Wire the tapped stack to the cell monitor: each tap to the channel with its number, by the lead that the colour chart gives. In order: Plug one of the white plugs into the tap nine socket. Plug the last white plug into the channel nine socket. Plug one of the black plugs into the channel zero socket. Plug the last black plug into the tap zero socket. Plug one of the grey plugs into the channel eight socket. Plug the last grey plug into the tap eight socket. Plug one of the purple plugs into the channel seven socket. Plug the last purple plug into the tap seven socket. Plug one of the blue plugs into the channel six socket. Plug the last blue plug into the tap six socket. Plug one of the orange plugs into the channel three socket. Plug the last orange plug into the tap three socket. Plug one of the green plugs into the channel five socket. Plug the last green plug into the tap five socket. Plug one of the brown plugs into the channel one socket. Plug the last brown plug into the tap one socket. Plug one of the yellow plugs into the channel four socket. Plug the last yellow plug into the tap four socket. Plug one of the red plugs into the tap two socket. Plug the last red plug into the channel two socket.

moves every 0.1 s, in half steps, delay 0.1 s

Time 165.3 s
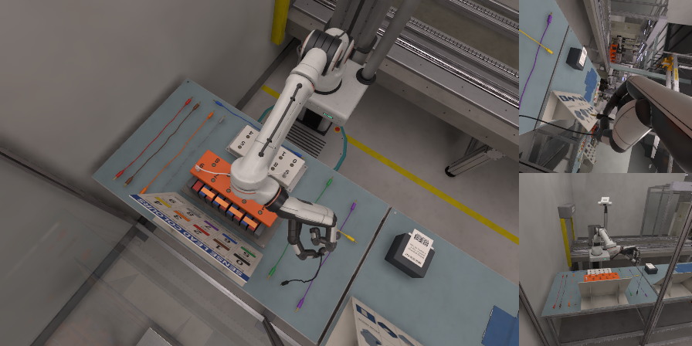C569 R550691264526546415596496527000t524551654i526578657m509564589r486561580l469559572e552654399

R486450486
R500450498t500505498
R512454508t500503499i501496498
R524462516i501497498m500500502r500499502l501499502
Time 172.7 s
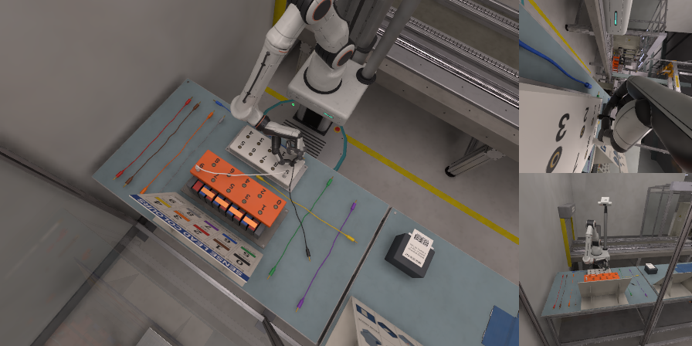C569 R548761357527551418596491527000t521552654i526578657m509564589r486562579l469559572e543639429

R500516502
hold
R500510502502500500500
hold
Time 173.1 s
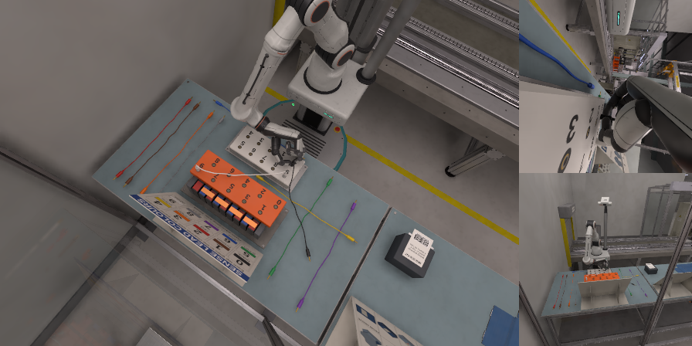C569 R548762357527551418596492526000t521552654i526578658m509564589r486562579l469559572e542639429

hold
R500504500t504513494i503486492
R500498500t502504498i501495497
Rt500499500i500501500
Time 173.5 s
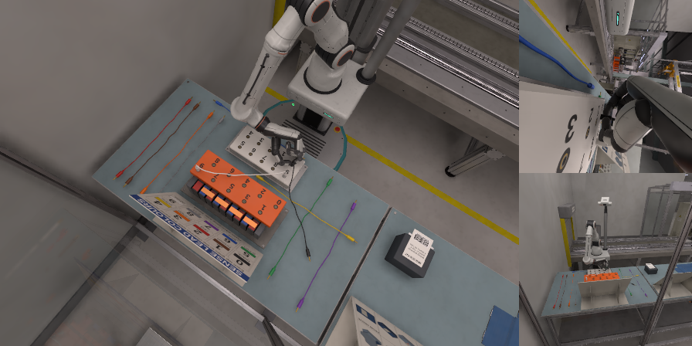C569 R548762357527552419596491526000t521552654i526578658m509564589r486562579l469559572e542639429

R498498502t500499500
Rt500498500i500502500
Rt500497500i500502500
Rt500494500i499507499m500499503r500499502l500499502
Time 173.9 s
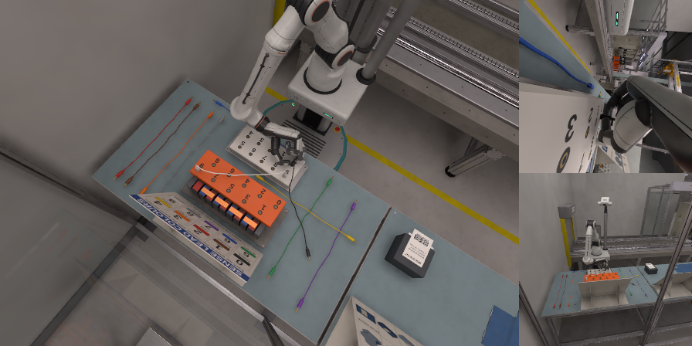C569 R548762358527552419596491526000t521551654i526581658m509564589r486562579l469559572e542639429

Rt501491501i498513499m500499508r500500505
Rt503494501i499509499m500498510r500499506l501497507
Ri500503500m499499510r500495507l501498504
Ri500499500m499500508r500497508l501498507
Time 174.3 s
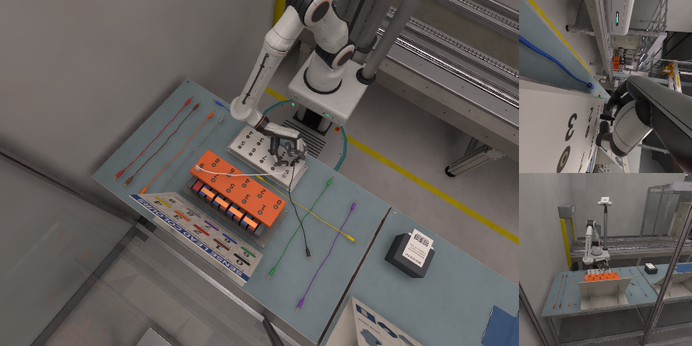C569 R548762357527552419596491526013t523542655i524592657m509562598r486560585l469557577e542639429

Rl501499506
Rr500500503
Rm500500501r500500502
R502500502m500500501l500500501
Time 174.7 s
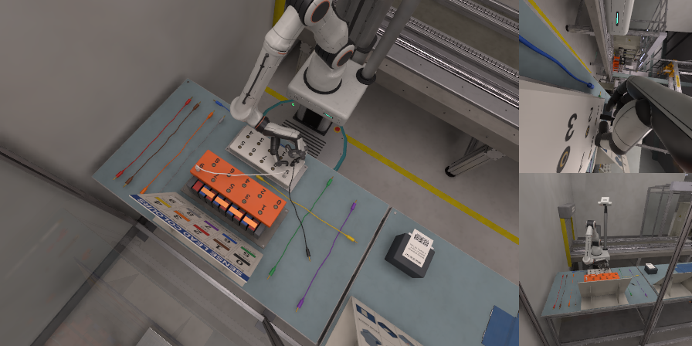C569 R548762357527552419596491526013t524542655i524591657m509561604r486557593l470555584e542639429

Rl500500501
Rr500500501
R502500500
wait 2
R498494510500502500500
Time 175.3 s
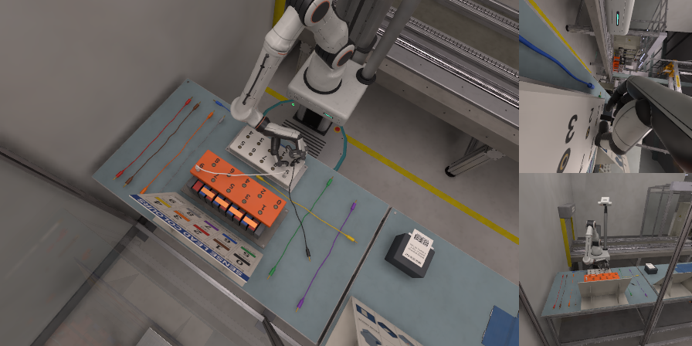C569 R548762357527552419596491527013t524542655i524591657m509561605r486557594l470555585e542639429

R496488518500504500500
R494480526498510500500
R494470528498514500500
R500444514496526498500
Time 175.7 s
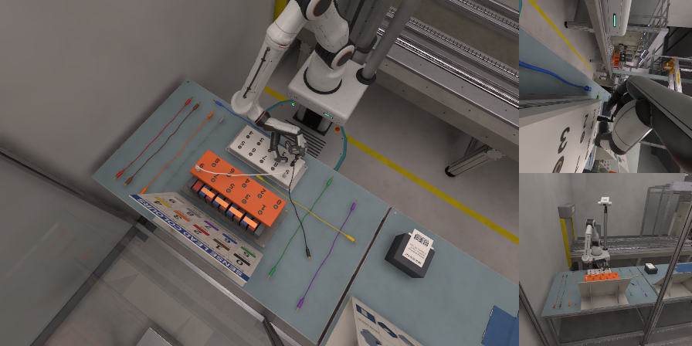C569 R547759361523551417597491521013t524542655i524591657m509561605r486557594l470555585e544637432

R506422488492536496500
R521426442490536490500
R529444398492534480500
R534464376496536472500
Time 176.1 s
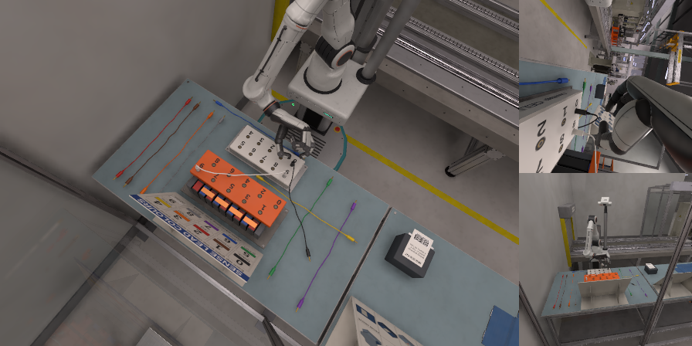C569 R548744353504547412599486497013t524542655i524591657m509561605r486557594l470555585e557628441

R536476376502538468500
R533486392506540468500
R529492408510544470500
R523496430512546472500
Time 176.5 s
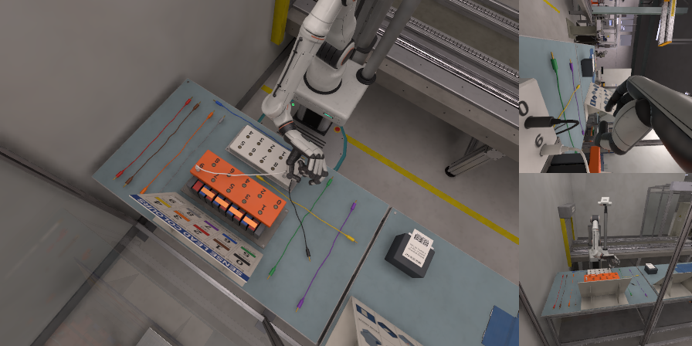C569 R554740326486554417586464462013t524542655i524591657m509561605r486557594l470555585e567627435

R521498444512548470500
R517500456508546470500
R515500462508546470500
R512502466506546470500
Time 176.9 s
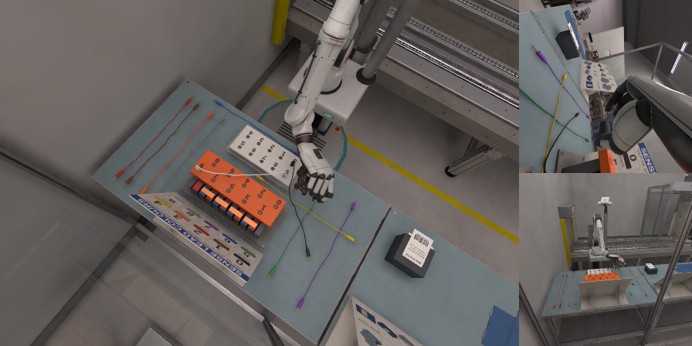C569 R557741316474565429561454436013t524542655i524591657m509561605r486557594l470555585e573626435

R510502468502544470500
R510502468500542470500
R510504466498540470500
R510506466496540472500
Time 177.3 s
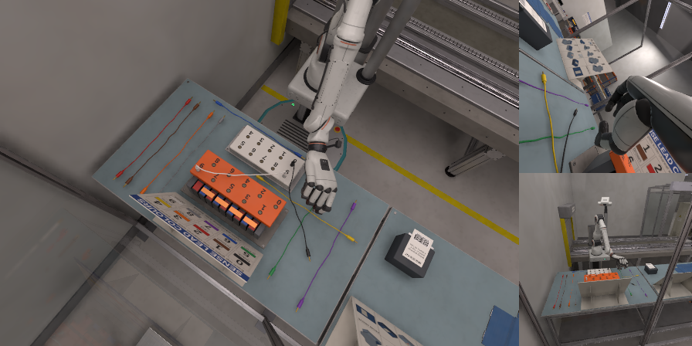C569 R559742310470574440525445420013t524542655i524591657m509561605r486557594l470555585e578626433

R510508464494540472500
R509508462494540470500
R509512462494540468500
R511514462494540466500
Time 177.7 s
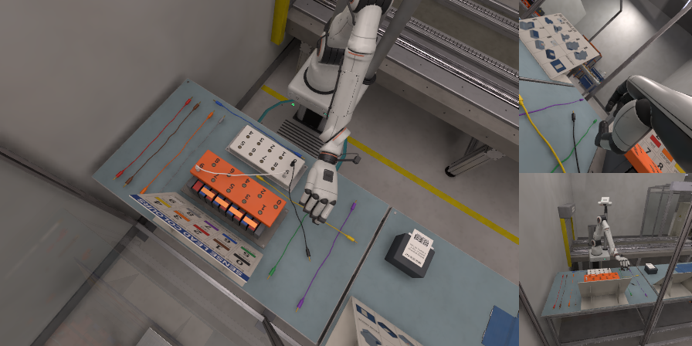C569 R560744302471579446487441420013t524542655i524591657m509561605r486557594l470555585e582628427

R511514462495542462500
R508516464495540460500
R506516468497538460500
R504518470497538460500
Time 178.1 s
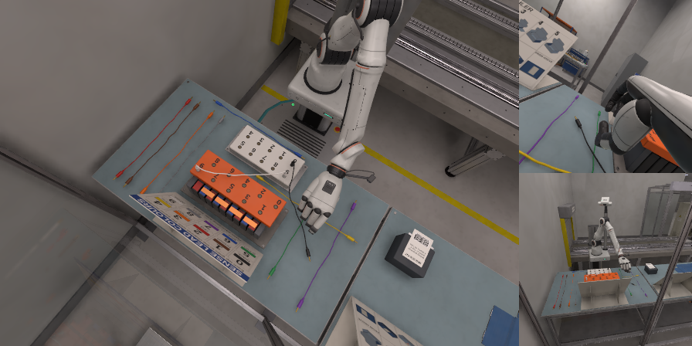C569 R562748294481585451448448432013t524542655i524591657m509561605r486557594l470555585e585632419

R504518474495538458500
R502522478495538458500
R500522480495536458500
R502524482495534458500
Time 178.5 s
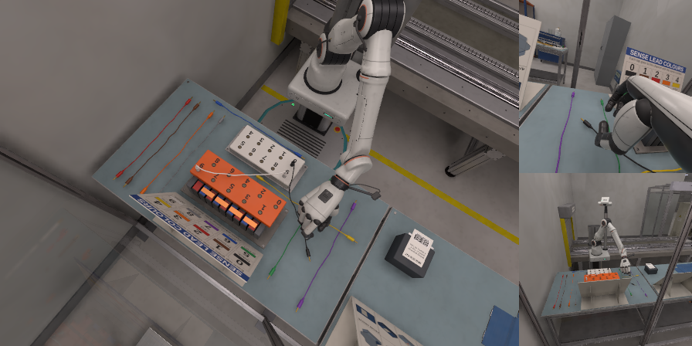C569 R564753288495587451418468453013t524542655i524591657m509561605r486557594l470555585e587636412

R500526486495534460500
R500524490496528466500
R500524494498522472500
R498520496500516482500
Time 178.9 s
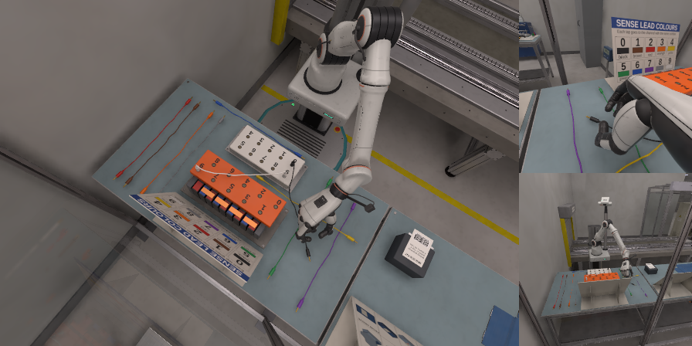C569 R565760284509584447403495476013t524542655i524591657m509561605r486557594l470555585e587640407

R498518498500510490500
R498510500
hold
hold
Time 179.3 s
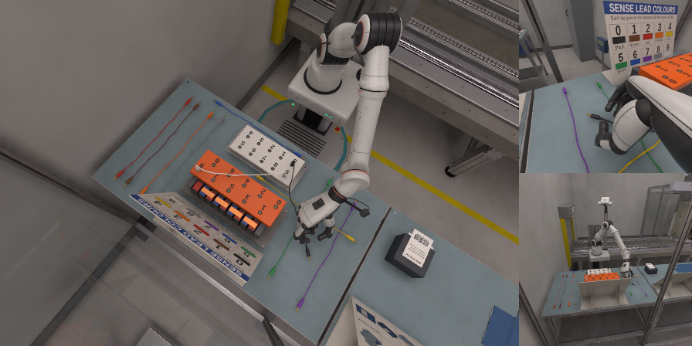C569 R565763284511584446402500481013t524542655i524591657m509561605r486557594l470555585e587641405

hold
hold
hold
R498496504
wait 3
R498500496
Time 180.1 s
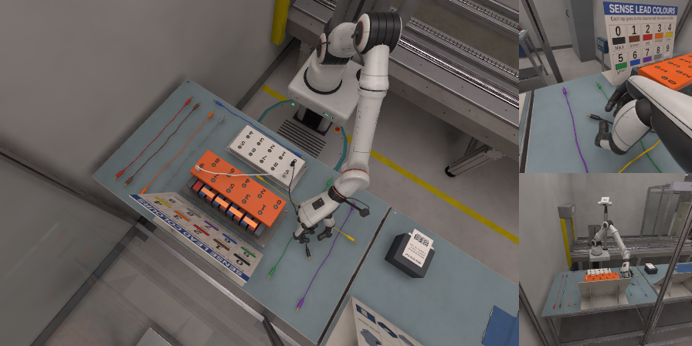C569 R564762284510584446402500481013t524542655i524591657m509561605r486557594l470555585e587641405

R494504486
R488512472
R484522464
R486536468
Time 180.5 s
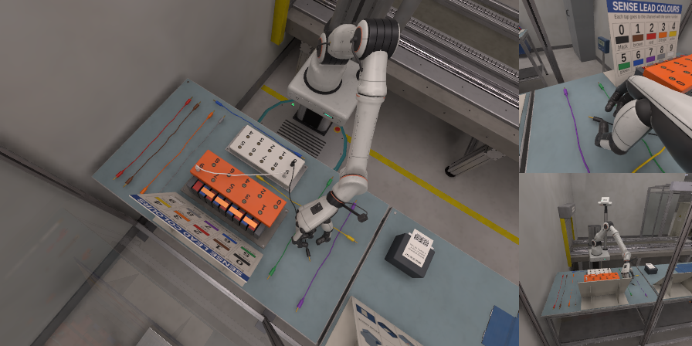C569 R562766278510584447402500481013t524542655i524591657m509561605r486557594l470555585e586645400

R490544478
R494540490498502500500
R496526498
R500516504
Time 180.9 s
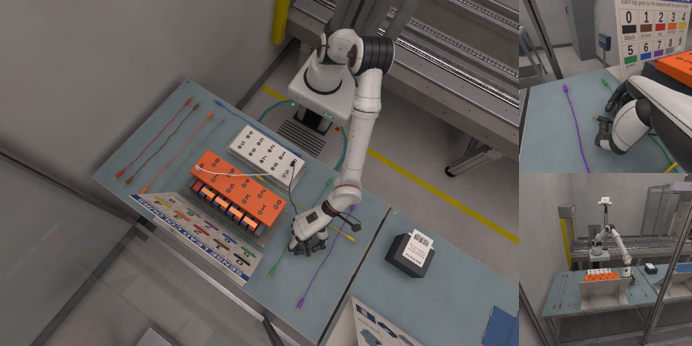C569 R561774274510584446402500481013t524542655i524591657m509561605r486557594l470555585e585651394

R500512504
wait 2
R498500502
R500502502t501500500
hold
R500502502i500499500
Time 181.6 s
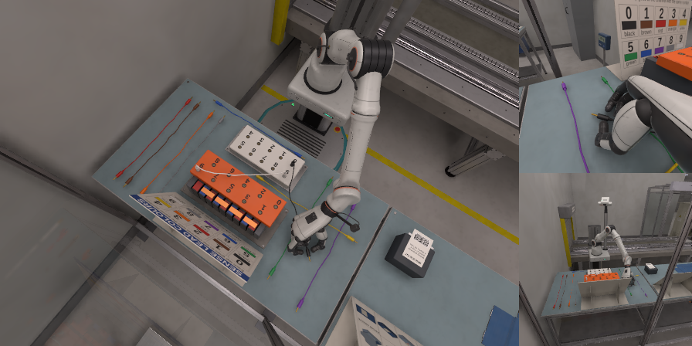C569 R561776275510584446402500481013t524542655i525591657m509561605r486557594l470555585e585652393

Rt500501500
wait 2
Rt500505500i501495500
hold
Ri500495500
Ri500495500
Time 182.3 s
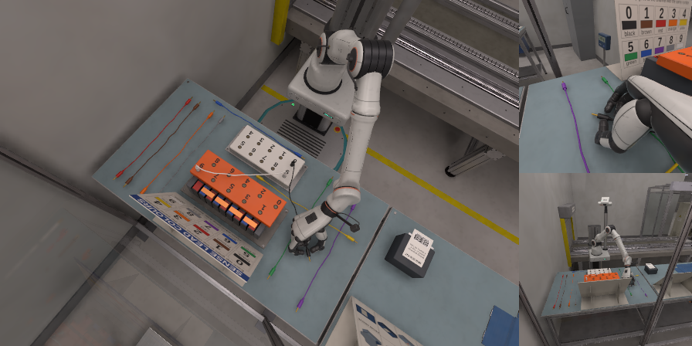C569 R561776275510584446402500481007t525546655i526587657m509561605r486557594l470555585e585652393

Rt499502500i500495500
Rt499503500i501495500
Rt499504500i501495500
Rt499504500i500495500
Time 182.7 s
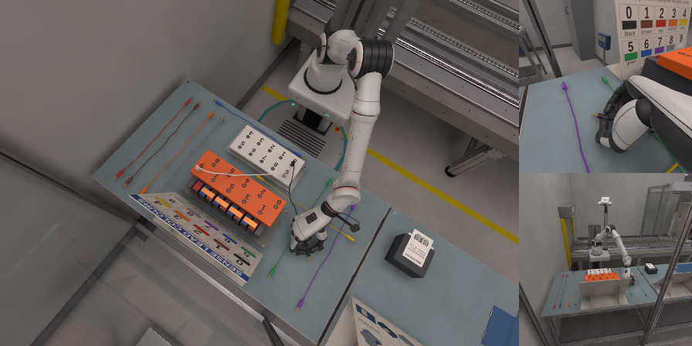C569 R561776274510584446402500481002t525548655i526581657m509561605r486557594l470555585e585652393

Rt499504500i500495500
Rt499500500i500499500
Rt500503498i501497498r500500499l501500499
Rt500505498i501494497m500500496r500500496l501501497
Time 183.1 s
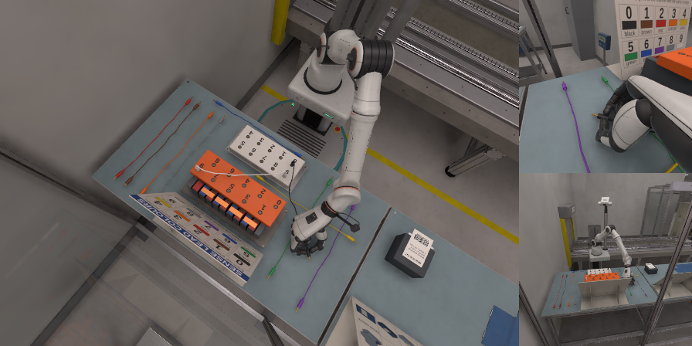C569 R561776274510584446402500481000t525549655i526579657m509561605r486557594l470555585e585652393

Rt500507497i501493496l501501496
Ri501494497m500500495r500500496l501501496
R498498504m500500495r500500496l501501496
R498490504r500500496
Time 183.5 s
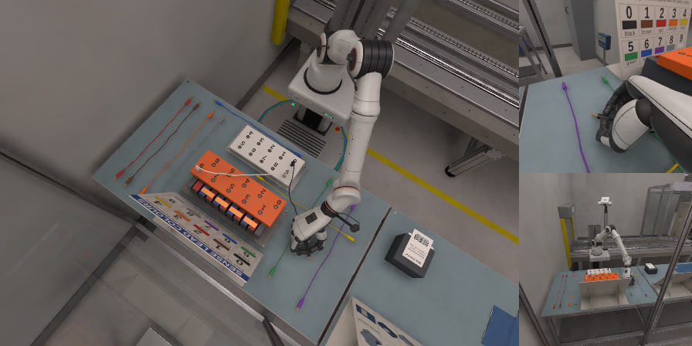C569 R561776274510584446402500481000t525550654i527577656m509562600r486557589l470557580e585652393

R498480502498496502500t500505498m500500496r500501496l500501497
R500472502498494504500t500503499i500497499m500500496r500501496l500500497
R498460504500490510500i500498499m500501496l500501497
R498442506502480516500m500501498r499502498
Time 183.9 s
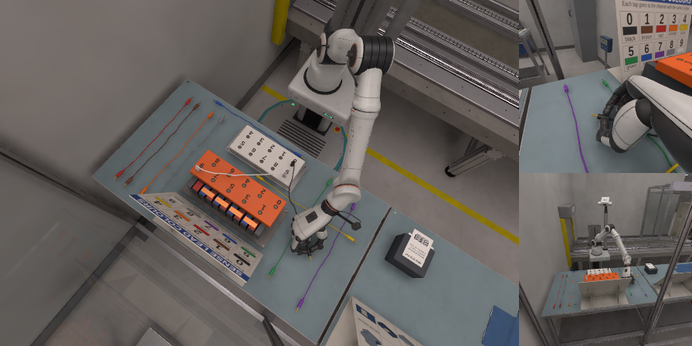C569 R561772275510584446402497478000t525550654i526578657m509562594r486558584l470557576e585650395

R494426508504472524500m500501500l500501500
R490418512508466532500t500504499i501496498
R488418514508462536500i501495498m500501499r500501499
R488420516507462538500t501505498m500501498r500501498l500500498
